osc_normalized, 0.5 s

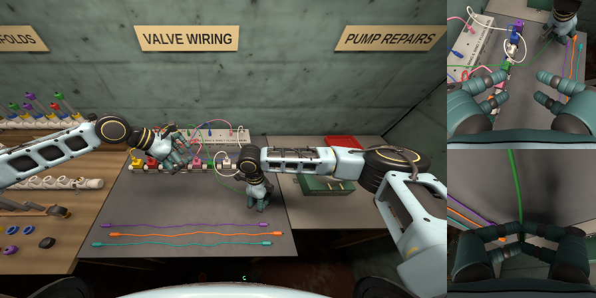R 348 -147 38, -23 -32 -92, 83 -56 -1, 0, tips 19 -7 107, 19 7 107, -19 4 107, -19 -5 107. L 441 116 196, 17 -66 -73, -97 -25 0, 38, tips 19 27 112, 19 -27 112, -19 -27 112, -19 27 112. Base. Head 0 49. Camera 132 1 590, 66 0 -75, 0 -100 0

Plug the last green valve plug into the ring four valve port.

[0.129, 0.211, 0.244, 0.470, -0.111, 0.184, 1.00, 0.000, 0.004, -0.004, 0.000, -0.011, -0.015, 0.000, -0.011, -0.010, 0.000, 0.011, -0.011, 0.018, 0.007, 0.080, -0.331, -0.084, -0.016, 0.31, 0.000, 0.000, 0.000, 0.000, 0.000, 0.000, 0.000, 0.000, 0.000, 0.000, 0.000, 0.000, 0.000, 0.000, 0.000, 0.000, 0.000]
